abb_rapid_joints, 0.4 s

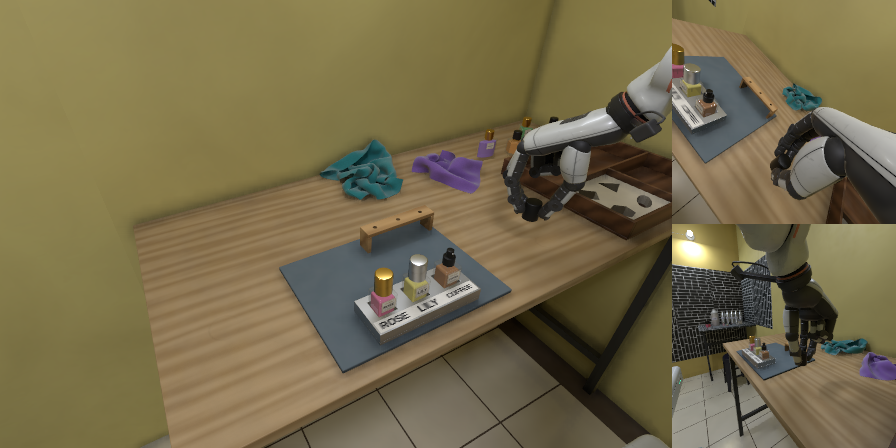R joints 42 7 112 27 60 -104, 518 -233 108, -1 1 -100, 93 36 0, 18, tips 22 48 176, 34 88 177, 9 87 177, -15 61 79, -31 60 72. Torso joints 417. Camera 112 348 513, 75 -33 -58, -42 -91 -3
MoveAbsJ [41.6,6.5,112.4,27.0,60.3,-103.6], vmax, fine, tool0;
g_MoveTo 18.4;
Set_thumb [22.2,48.0,176.0];
Set_index [33.6,88.2,177.1];
Set_middle [9.1,87.2,176.9];
Set_ring [-14.7,61.2,79.4];
Set_little [-31.3,59.6,72.2];
Set_torso [416.5];

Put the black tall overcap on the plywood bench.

MoveAbsJ [44.7,11.3,109.3,29.9,53.7,-98.0], vmax, fine, tool0;
g_MoveTo 3.6;
Set_thumb [22.8,64.1,170.9];
Set_index [32.6,80.9,174.8];
Set_middle [8.8,79.2,174.0];
Set_ring [-15.0,61.7,79.0];
Set_little [-30.7,59.5,72.2];
